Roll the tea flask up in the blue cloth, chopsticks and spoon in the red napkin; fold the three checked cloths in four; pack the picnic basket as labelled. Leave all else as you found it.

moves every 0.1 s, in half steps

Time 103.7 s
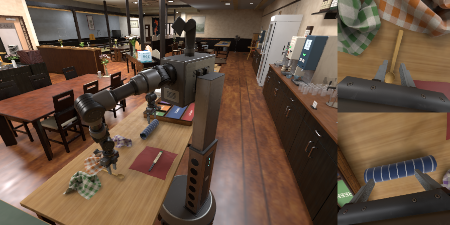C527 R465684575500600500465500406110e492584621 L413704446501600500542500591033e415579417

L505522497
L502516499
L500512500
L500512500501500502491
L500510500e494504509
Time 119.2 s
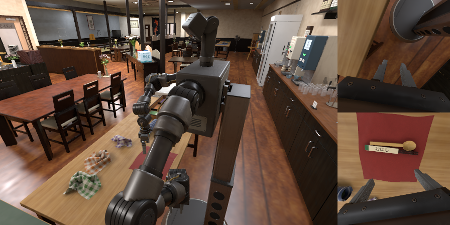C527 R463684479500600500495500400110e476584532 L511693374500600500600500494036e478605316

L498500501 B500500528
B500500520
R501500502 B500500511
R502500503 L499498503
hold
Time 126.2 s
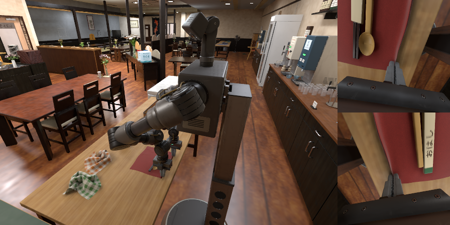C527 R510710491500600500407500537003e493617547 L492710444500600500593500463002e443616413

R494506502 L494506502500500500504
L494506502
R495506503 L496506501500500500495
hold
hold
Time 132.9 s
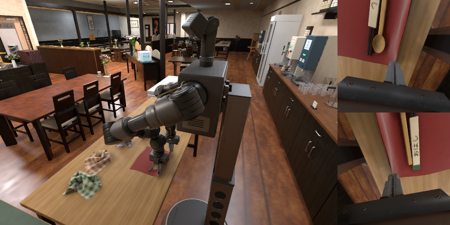C527 R506701493503600499407503537002e489610549 L488701446503600499593497463002e438609414

R478478507496500491500 L480480506496500491500
R478480507495500489500 L478480507495500489500e482470495
R478486510495500489500 L480484509495500489500
R476490511495500489500 L476488511495500489500
R475492512495500489500 L476492511495500489500
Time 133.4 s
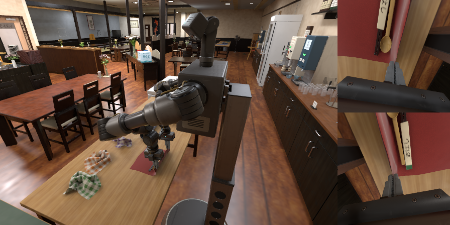C527 R501696495512599495408513536002e488604555 L482696448512599495592487463002e434602412

R472494512495500489500e496478512 L473494511497500488500
R473498511495500489500 L475498510497500488500
R473502511497500488500 L475500510494500487500
R475504510495500486500 L475504510494500487500
R476508511494500487500 L475508512494500487500
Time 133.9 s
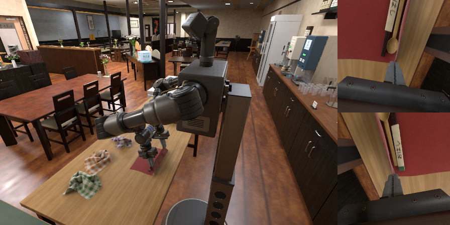C527 R493696498524597491410526536002e487600557 L475696451524597490590474464002e433600411

R473514511493500486500 L472516512494500485500
R471522510493500483500 L472522512493500483500
R471530510492500481500 L472530512492500481500
R472534509492500481500 L473536511492500481500
R480532509494500485500 L480534509494500485500
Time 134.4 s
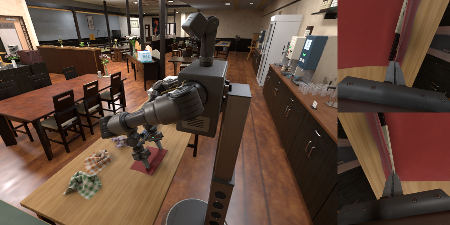C527 R486703501539591484416542533002e486602553 L468703453539591484584458466002e435602416

R486524505496500491500 L487524506496500491500
R494514502 L494512502
R498504501499500498500
hold
L500500500
R500500500
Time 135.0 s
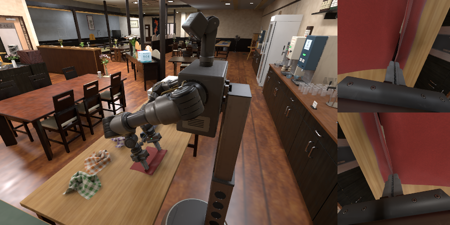C527 R485705501542589483417546533002e485604549 L466705454542589483583455467002e437604419

R500500500500500500506 L498500501499500498514
R498502501 L498500501499500498507
R497502502500500500512 L498500501500500500513
R497502502 L497502502
R495502503500500500508 L494502502500500500510
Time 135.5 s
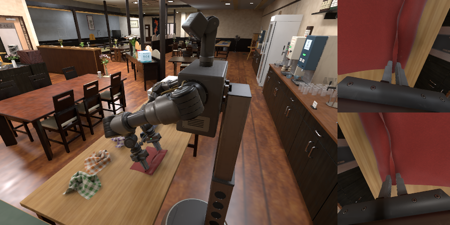C527 R484706502542589483417546533014e485604549 L466706454542589483583455467015e438604419

R492502503 L492502503
R492500503501500502505 L492500503501500502505
R492498503502500503500 L491498504502500503500
R489494502503500508504 L489494502502500506505
R486490505504500509500 L488490503504500509500
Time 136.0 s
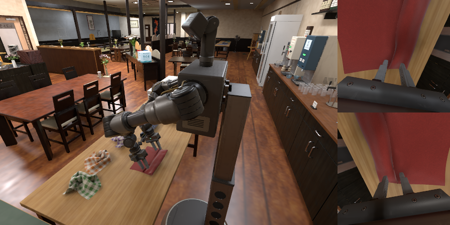C527 R482706502541590484417544533032e485604549 L464706455541590484583456467032e437603420

R483486507505500511500 L483486507506500513500
R479484512507500514500 L478484510507500517500
R473478514509500520500 L472480512508500519500
R467474512510500525500 L467474515510500522500e481468486
R464474515511500527500 L462472519511500527500
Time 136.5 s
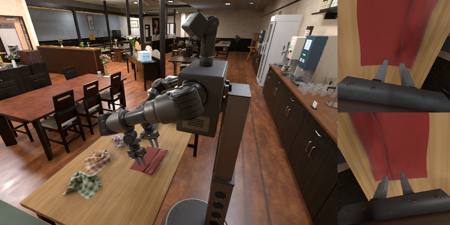C527 R476701505526596490411528535031e485599553 L457701458526596490589472464032e433598416

R461476517511500527500e494470516 L461476517511500527500
R459480518510500525500 L458482516510500525500
R455484519509500523500 L454486517510500522500
R461490517508500519500 L456490518509500520500
R469492514506500515500 L469492514507500517500
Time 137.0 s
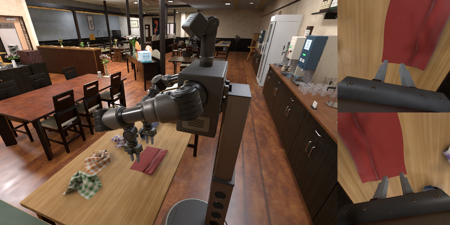C527 R466696509506600497407507537031e484593557 L447696462506600498593493463032e431593414

R481496508505500511500 L481496508505500511500
R491498504
L497500499
R500500500
hold
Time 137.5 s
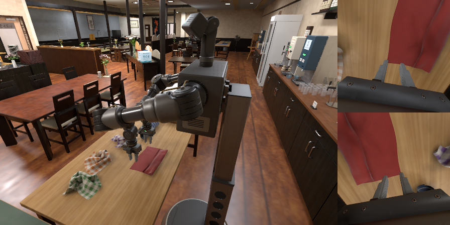C527 R462695510500600500407500537031e484592557 L444696463500600500593500463032e430592414

R501504502 L500504500
R499524503 L496522501
R497544502 L493544500
R493554504 L490556500
R489552505 L490554500e517528515
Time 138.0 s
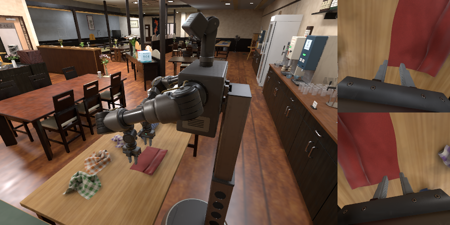C527 R462703511500600500407500537031e485597555 L442703463500600500593500463032e433597415

R492538503 L496536501e513518513
R498520501 L498518501
R500510500 L500510500
R502510499 L500510500
R500510500 L500510500
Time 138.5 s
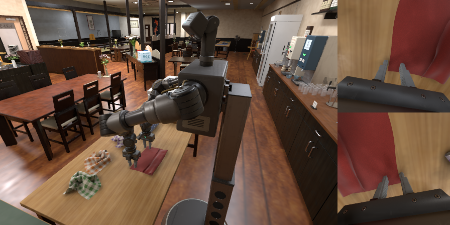C527 R461709511500600500407500537031e485601552 L441709463500600500593500463032e435600416

R500510500500500500496 L500510500500500500495
R502506499 L503506501
R503504498500500500490 L504506499500500500490
R503504498 L506506498
R503506498500500500496 L506506498500500500486
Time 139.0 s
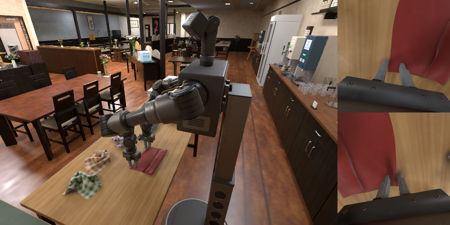C527 R461710511500600500407500537022e486602552 L442710463500600500593500463032e435601416

R506506498 L508506497
R508506497500500500495 L508506497500500500482
R508506497 L506506498
R506506498499500498497 L503506498500500500495
R506506498 L505506497
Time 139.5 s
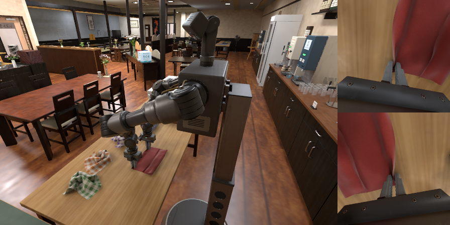C527 R462710511500600500407500537009e486602552 L443710463500600500593500463008e435601416

R506506498500500500497 L503506498500500500497
L505506497
R504506499500500500504 L505506497500498500505
R504506499499500498497 L505506497500498500504
L503506498500500500500
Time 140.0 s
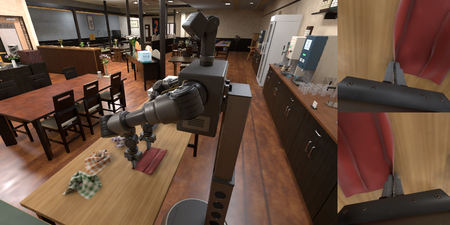C527 R463710510500600500407500537005e486602552 L444710462500600500593500463004e435601416

hold
R503506501 L502506499500500500495
hold
hold
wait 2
R504494499 L503494498
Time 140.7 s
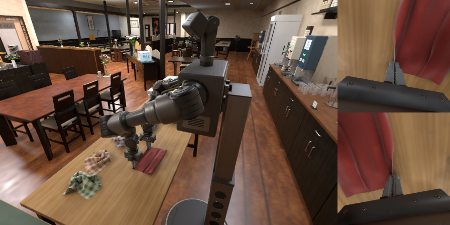C527 R463710510500600500407500537002e486602552 L444710462500600500593500463002e435601416

R509480499e495484511 L505480497
R512458497e491472516 L509460496
R519446492e494466519 L516446492
R524444489501500502500e497468517 L524444489
R531450489e498474516 L527450489501500502500
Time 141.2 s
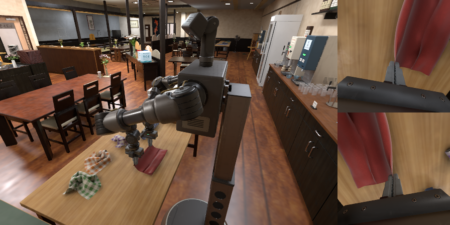C527 R467700509500600500407500537002e485596556 L448700461500600500593500463002e432596413

R529460490502500503500e499482513 L527460489
R527470489502500503500e497488507 L527470489502500503500
R527472489501500504500e497488502 L527474486502500506500
R530474487502500506500 L530476484502500506500
R533478485503500505500 L533478485502500506500
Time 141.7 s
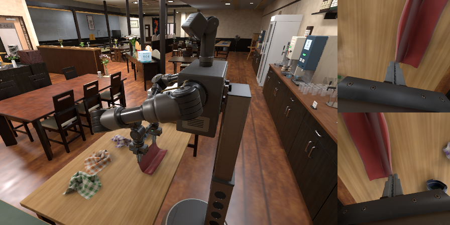C527 R474691506496600501407495537002e484592558 L455691458496600502593505463002e430592411

R536484485503500505500 L536480485502500506500
R536488485502500506500 L538486484502500506500e502496513
R536492485502500506500 L538490484502500506500
R536494485504500507500 L539494486502500506500
R538498484504500507500 L539500486502500506500
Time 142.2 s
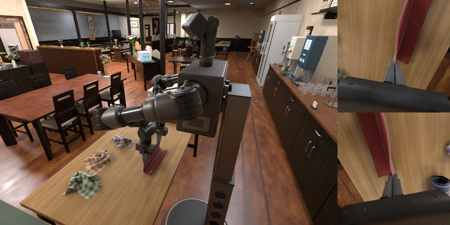C527 R484688502490599504408489537002e483593555 L464688454490599504593511464002e431592414

R536502482504500507500 L536506485502500506500
R535508484503500505500 L536510485503502508500
R533514485502500506500e487514460 L534514486503500508500
R534520486503500508500e482508452 L533518488503500508500
R530522487503500508500e486514451 L528522488502500506500
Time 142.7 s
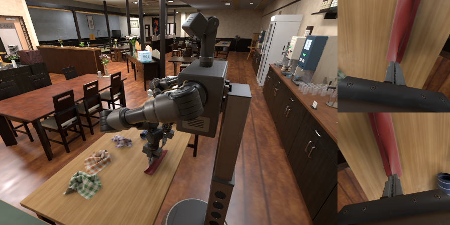C527 R493691499484599506408483536002e480597545 L473691450484598506592517464002e435598420

R528524488504500507500 L528524488502500506500
R525528490504500507500 L527526489503500508500
R523530491503500508500 L526528492503500508500
R523536491503500508500 L523534491503500508500
R523540491503500508500 L523540491503500508500
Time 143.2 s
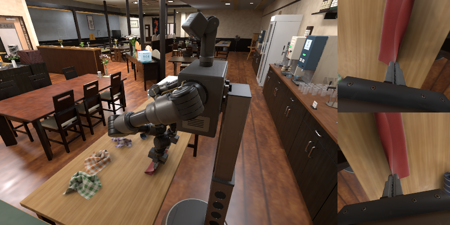C527 R499698496478597509410476536002e481606536 L480698448478597508590524464002e442607424

R520542491503500508500 L519542492503500508500
R514538493502500506500 L513540494504500507500
R508532494502500506500 L507530496503500505500
R503522498e517524503 L503520498502500503500e510512500
Re512514507 L503510501
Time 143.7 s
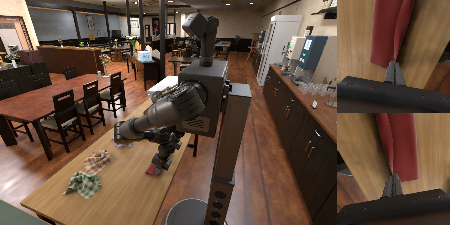C527 R503707494473596511411471535002e486615532 L483707447473596511589529465002e447615424

hold
R500500500
hold
L499500498
R500500500500500500514 L499500498500500500514
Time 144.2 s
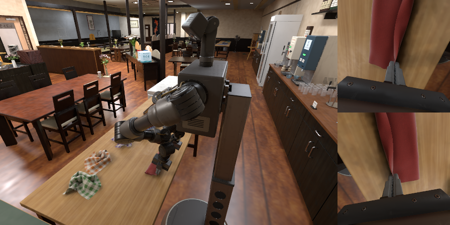C527 R503707494473596511411471535002e487616533 L483707447473596511589529465002e447615424

R503500501500500500506 L502500499500500500506
R504500499499500498511 L504500499499500498511
R505500497 L506502498
R503502498499500496503 L505502497498500497513
R505502497 L505502497
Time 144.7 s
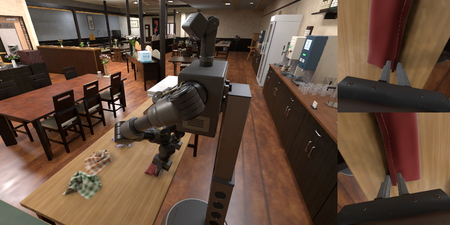C527 R503708494474596510411473535019e487616534 L484707446474596510589528465019e447615424

R508502497498500494500 L507502496498500494500
R514502495497500492500 L513504494497500492500
R518502495495500489503 L519502492495500486503
R525502490492500484500 L526502492493500483500
R524498489492500481506e514500534 L525498490492500481506e491502472
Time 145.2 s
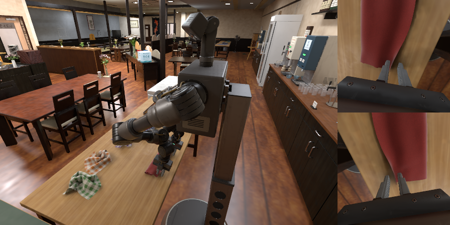C527 R507708493483598507409481536022e488616537 L488708445483598507591518464022e445615421

R520492491493500483500e510498529 L523492491493500483500e491500477
R517484493493500486505e502490521 L516484492495500486505
R509478496495500489500 L507478496495500489500
R499472498496500491511 L494472495496500491511
R482470502497500492500 L479468495497500492500
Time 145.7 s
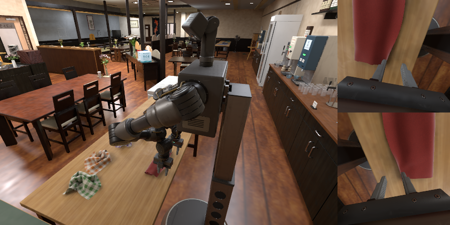C527 R510704491495600502407494537044e488613542 L491704443495600502593506463044e442612417

R467468505497500492511 L463468489497500492511
R450464508498500494500 L444466485
R450466508499500496500 L441466484499500496500
R458472506498500497500 L451472488498500497500
R473482504 L470482491
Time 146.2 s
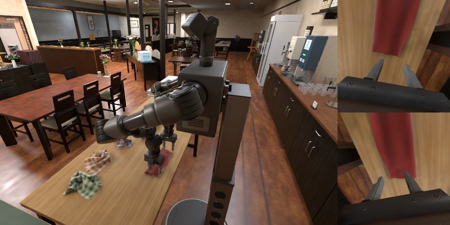C527 R500696493500600500407500537055e484603547 L479695439499600500593501463055e433602407

L488492496
hold
hold
hold
hold
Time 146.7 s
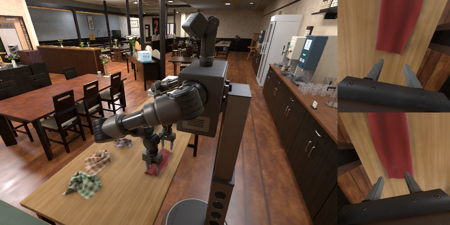C527 R499695493500600500407500537055e483602548 L477694439500600500593500463055e432600406

L500500500
R497500495500500500506 L495498496500500500497
R489502488 L482496488
R478504479500500500512 L464494476500500500505
R468506466 L448490466e477468438
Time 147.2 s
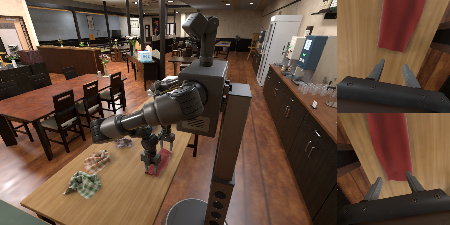C527 R496695491500600500407500537067e482602546 L474694437499600500593500463050e431599401

R460508459502500499506 L439488457502500499497e477462426
R459508460 L436486452
R460506462500500500506 L437486451500500500497
R460504462e487494463 L437484453
R465510466e490498463 L446488459
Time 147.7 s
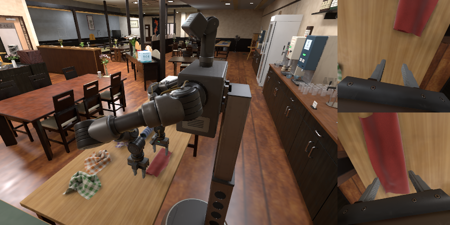C527 R486697481501600500407501537079e479602535 L458690425500600500593500463044e427590382

R471518471e495504467 L456488467
R481528479 L475494478
R490536490 L489496491
R495538496
R499534498
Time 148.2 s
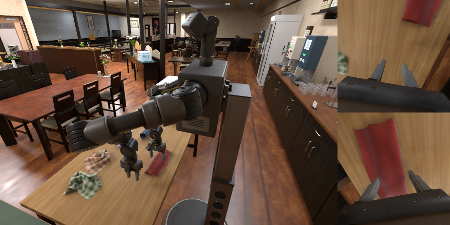C527 R482704476501600500407501537079e479606529 L452689419500600500593500463044e427586374

R497524499
R499516498
R499512498
R500510500
R501510502
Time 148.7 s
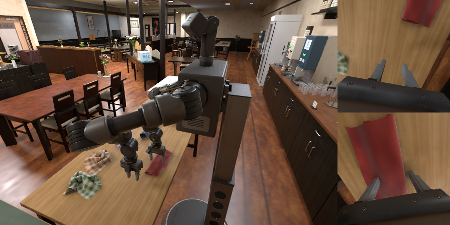C527 R481709475500600500407500537079e481608529 L452689420500600500593500463044e427586374

R501508502
hold
hold
hold
hold
R501502502500500500496
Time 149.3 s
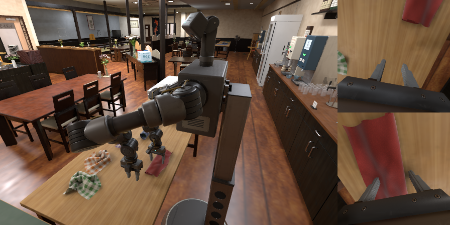C527 R481710476501600500407501537079e481609529 L452689420500600500593500463044e427586374

hold
R500502500501500502496
R500502500501500502497
hold
R501502502500500500496
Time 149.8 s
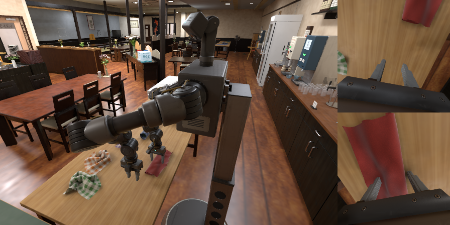C527 R481710476500600500407500537072e481609529 L452689420500600500593500463044e427586374

hold
R498502501501500502496
hold
R500502500501500502496
hold
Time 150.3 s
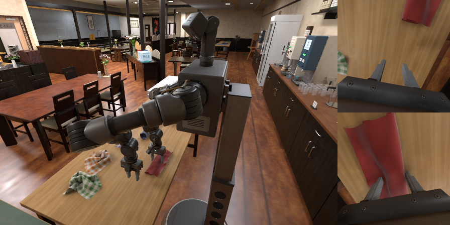C527 R481710475500600500407500537061e481609528 L452689420500600500593500463044e427586374

R501502502500500500496
hold
hold
R498502501501500502496
hold
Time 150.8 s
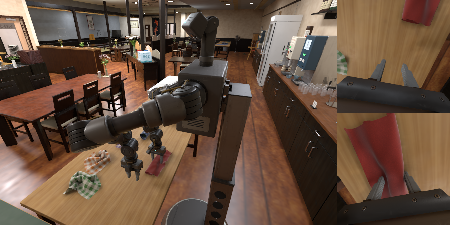C527 R481710475500600500407500537053e481609529 L452689420500600500593500463044e427586374

R499502503500500500496
hold
hold
R498502501501500502496
hold
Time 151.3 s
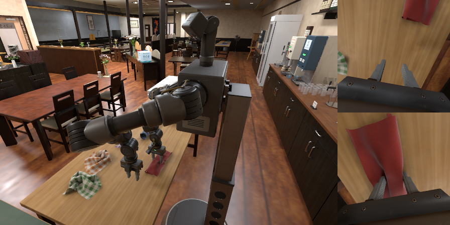C527 R481710476500600500407500537046e481609529 L452689420500600500593500463044e427586374

R500502500501500502497
hold
hold
R500502500500500500496
hold
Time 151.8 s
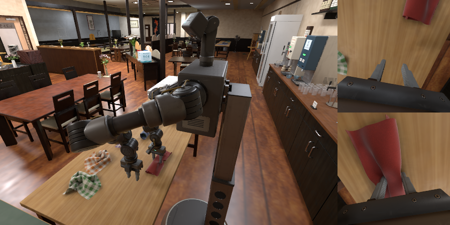C527 R481710475500600500407500537039e481609529 L452689420500600500593500463044e427586374

R499502503500500500497
hold
hold
R500502500501500502496
hold
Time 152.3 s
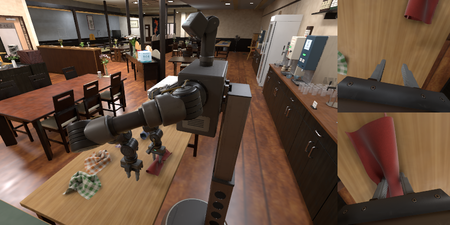C527 R481710476500600500407500537033e481609529 L452689420500600500593500463044e427586374

hold
R500502500500500500496
hold
R498502501500500500497
hold
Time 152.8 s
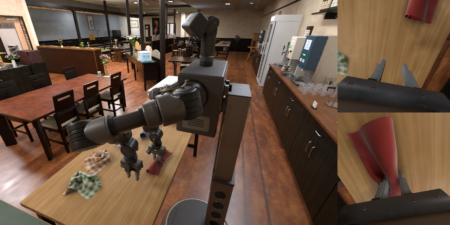C527 R481710476501600500407501537026e481609529 L452689420500600500593500463044e427586374

hold
R501502502500500500496
hold
R500502500501500502497
hold
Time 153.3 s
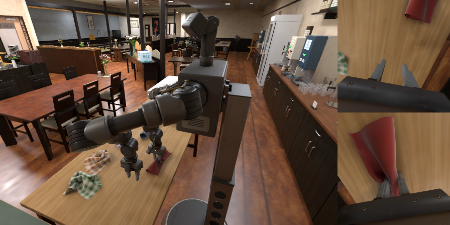C527 R481710476500600500407500537021e481609529 L452689420500600500593500463044e427586374

hold
hold
hold
hold
R499502503500500500504
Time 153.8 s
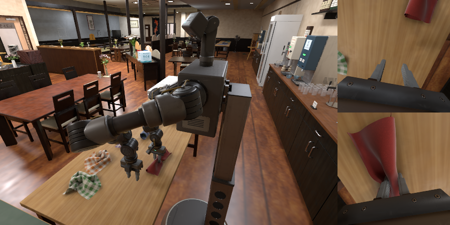C527 R481710476500600500407500537021e481609528 L452689420500600500593500463044e427586374

hold
hold
R500502500
R500502500500500500497
hold
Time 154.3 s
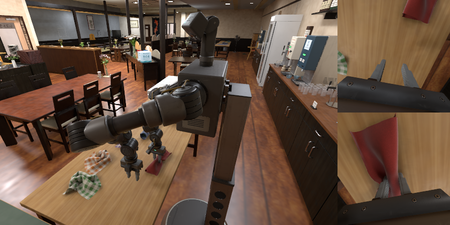C527 R481710476500600500407500537024e481609529 L452689420500600500593500463044e427586374

hold
R501496502
R499488503
R498478504
R499470503
